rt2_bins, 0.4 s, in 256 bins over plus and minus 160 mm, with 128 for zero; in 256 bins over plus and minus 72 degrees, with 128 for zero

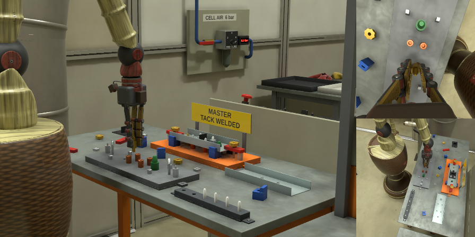R 427 39 90, 0 -2 -100, -88 -47 0, 18. Base. Camera -264 -1592 530, 45 87 -20, 89 -46 0

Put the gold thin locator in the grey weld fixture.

0 124 168 110 128 128 128 229 128 128 128
